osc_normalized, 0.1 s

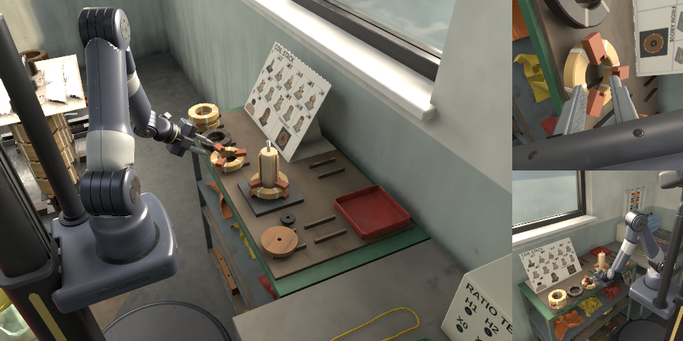R 364 301 103, 76 4 -64, 63 13 76, 29. Base. Camera 119 -799 881, 28 73 -62, 92 -39 -4

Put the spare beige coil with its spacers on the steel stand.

[-0.027, -0.017, -0.030, 0.026, -0.173, -0.026, 0.47, 0.000, 0.000, 0.000]
